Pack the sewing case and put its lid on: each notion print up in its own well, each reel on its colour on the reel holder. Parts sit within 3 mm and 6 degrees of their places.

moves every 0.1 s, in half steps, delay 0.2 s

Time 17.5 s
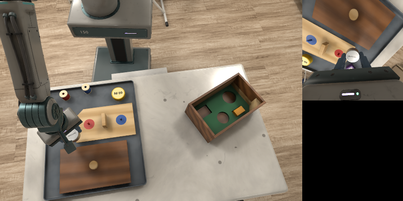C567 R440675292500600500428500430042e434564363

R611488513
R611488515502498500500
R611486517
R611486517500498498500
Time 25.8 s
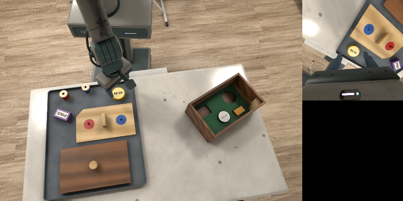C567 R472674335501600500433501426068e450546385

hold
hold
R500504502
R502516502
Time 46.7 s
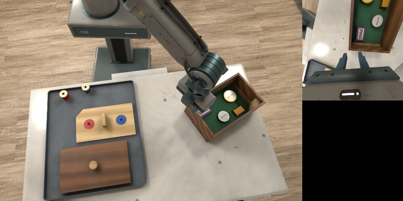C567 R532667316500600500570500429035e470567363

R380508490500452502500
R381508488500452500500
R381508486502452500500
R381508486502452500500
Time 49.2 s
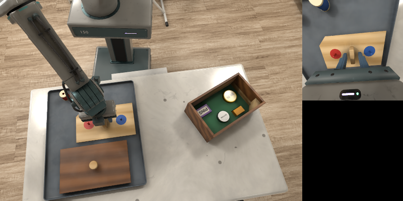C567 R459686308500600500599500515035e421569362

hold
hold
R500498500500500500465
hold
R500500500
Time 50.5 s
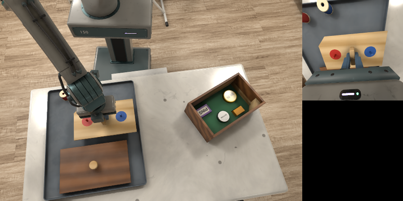C567 R461674308500600500599500515013e422565366

R601480512500564500500
R603488510500576500500
R602490508500582500500
R601488510500582500500
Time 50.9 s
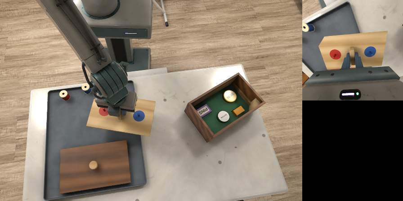C567 R480667311500600500598500478013e433559368

R601488512500582500500
R603486513500582500500
R603488511500582500500
R603488513500582500500
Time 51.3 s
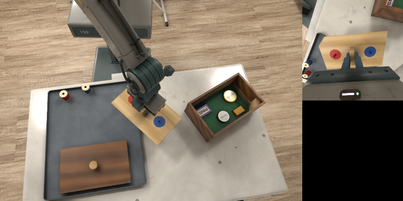C567 R501665313500600500569500428013e450558368

R601488512500584500500
R601488510500584500500
R602488508500582500500
R602488508498582500500
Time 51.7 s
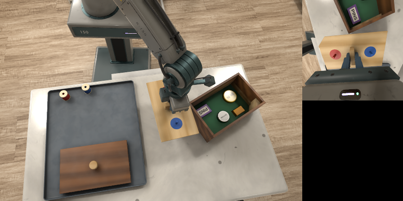C567 R523663315499600501516501401013e466560368

R601488510498582500500
R601490512500582498500
R601492514500582498500
R599492512500576500500
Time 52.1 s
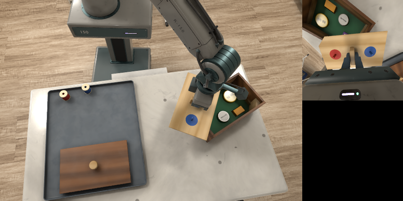C567 R544660317500600500459500409013e482564370

R597490512500564500500
R581498510498544500500
R557514508498522500500
R532526503
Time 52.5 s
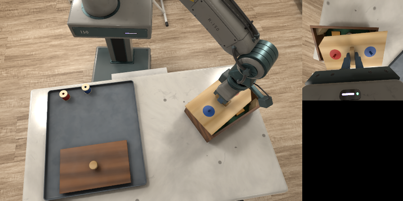C567 R564659319500600501420501440013e498573373

R514526499500502498500
R504518500
R498508502
hold
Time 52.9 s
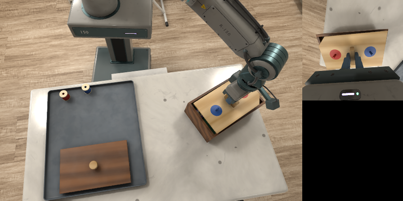C567 R570664319500600500416500445013e504579373

hold
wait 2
R498500502
R496502504500502500500
R496506504
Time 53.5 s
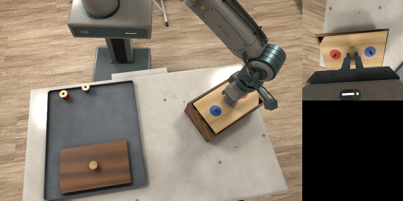C567 R570664320501600500416501445013e504579373

R498510502500502500500
R500512500
R500512500
R500510500
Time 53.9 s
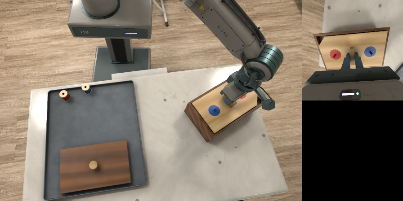C567 R570666320501600500416501446013e504579373

R500510500
R500510500
R500510500
R500510500
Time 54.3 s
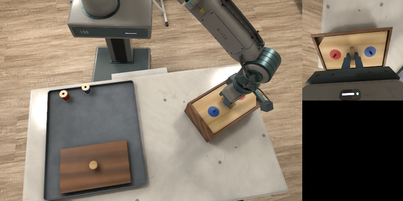C567 R570669320501600500416501446013e504580372

R500510500
R500512502
R498512502
R498512500
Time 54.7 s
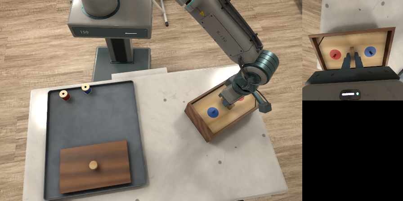C567 R570671320501600500416501446013e505581372

R498510500
R500510500
R500510500
R500512500
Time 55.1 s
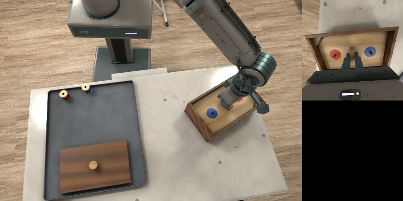C567 R570673320501600500416501446013e505582372

R500512500
R500510502
R500510502
R500510500
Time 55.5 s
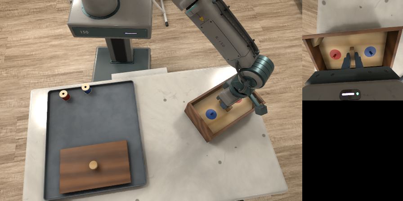C567 R570676320501600500416501446013e505583371

R500510500
R500510500
R498510500
R498506500
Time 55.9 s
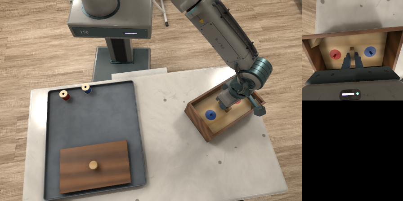C567 R570678320501600500416501446013e506584371

hold
R500502500500500500500
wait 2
R500502500500500500514
hold
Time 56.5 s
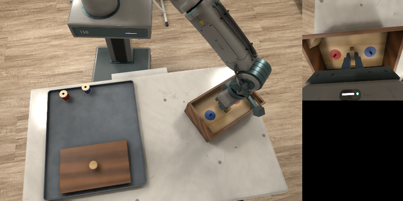C567 R570679320500600500416500446013e506585371

hold
hold
R500496500
R498482500
R498464500
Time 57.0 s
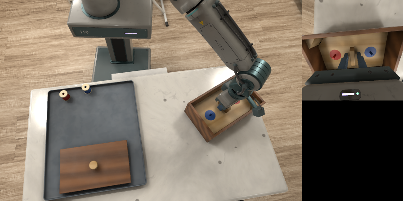C567 R570680320500600500416500446027e506585371

R492442501
R479434504
R453448507
R424472512500500500519
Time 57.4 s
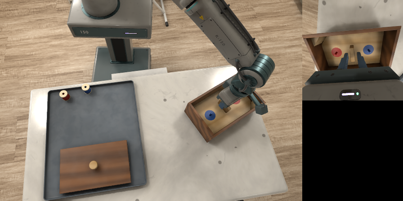C567 R569673320500600500416500446027e505582372

R404492514e435436507
R394500515
R390504517
R388504519
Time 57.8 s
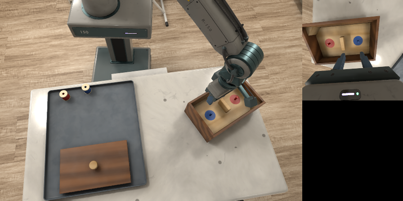C567 R556666322501600500416500446046e495569374

R388504519
R388504517
R388506517
R388506517
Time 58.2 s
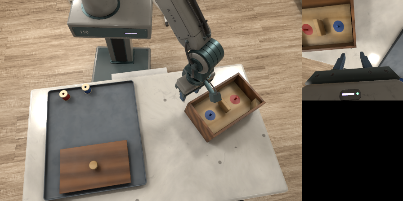C567 R533667326501600500416501446046e481558378

R388506517
R388506517
R388506517
R390504517
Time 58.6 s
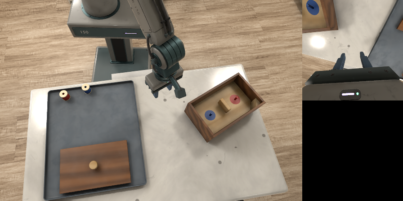C567 R510668329501600500416500446046e469550382

R390502517
R390504517
R388506517
R388506517
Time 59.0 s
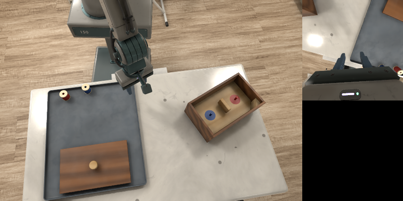C567 R487669333501600500416501446046e459546386

R388506519
R388504519
R392506517
R398508516
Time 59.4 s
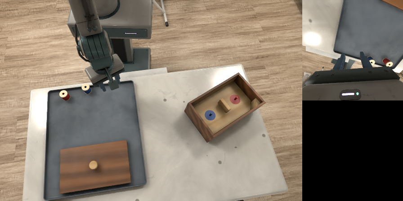C567 R463670336501600500416501446046e449543390

R418518514
R443526510
R472528503
R490524501
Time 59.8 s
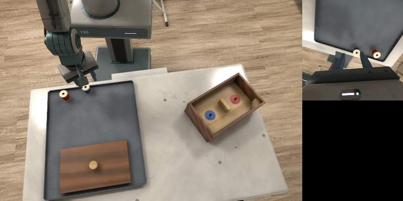C567 R443672340501600500416501446046e441542392

R498514500
R500506500
hold
hold
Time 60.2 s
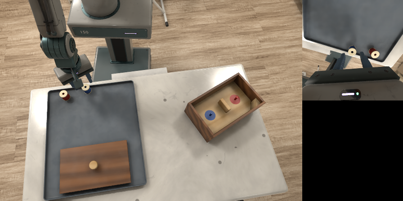C567 R439677340500600500416501446046e439544388

hold
R502512500
R504526500
R502536500
R500536502
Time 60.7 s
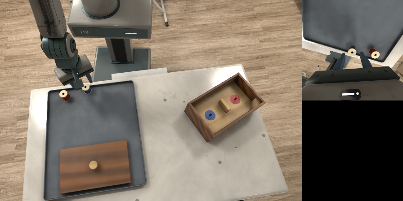C567 R439678340500600500416500446046e439545387

R500528502
R502520500
hold
hold
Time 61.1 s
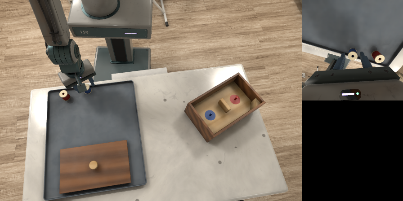C567 R440685341500600500416500446046e438548382

hold
R500500500500500500460
R500500500500500500460
R500500500500500500471
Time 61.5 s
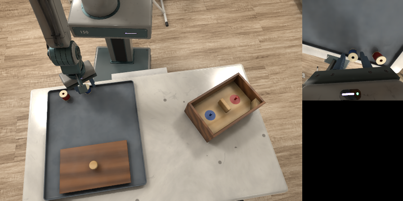C567 R440686340500600500416500446046e438549381

hold
R500498500
R500484500
R504466498
R519448496
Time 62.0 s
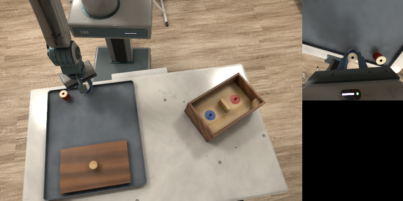C567 R440686340500600500416500446029e438549381

R539440490
R570450483
R593468477
R605482474
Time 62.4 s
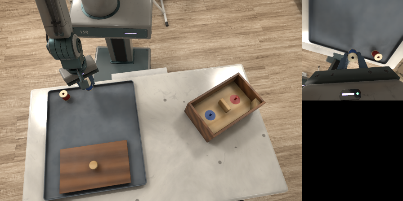C567 R445675339500600500416500446029e441544388

R607484475
R605484475
R605484475
R605486475
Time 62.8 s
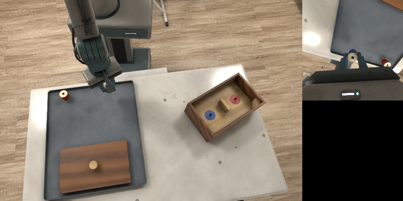C567 R467671334500600500416500446029e450544388

R603486474
R603486476
R603486474
R605486475
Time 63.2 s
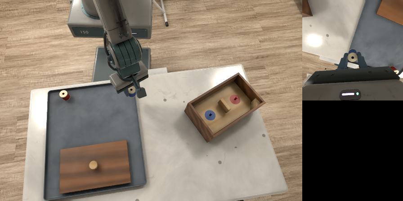C567 R488668329500600500416500446029e459546385

R605484474
R605484476
R605484474
R605486473
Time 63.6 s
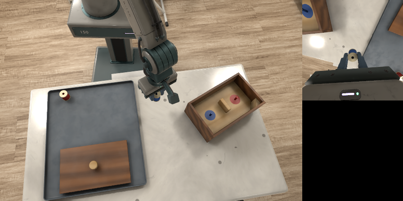C567 R510665323500600500416500446029e468551381

R605484473
R605484474
R603484476
R599486478
